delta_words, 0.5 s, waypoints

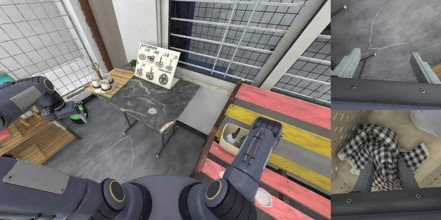R 617 861 356, 0 100 0, -17 0 99, 39. L -457 460 320, 0 100 0, -91 0 -42, 84. Base. Head 0 48. Camera 898, 0 75 67, 100 0 0

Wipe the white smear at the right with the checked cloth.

R right 0 tipaway 0 close 22 L right 0 tipaway 0 B500500500 E501500
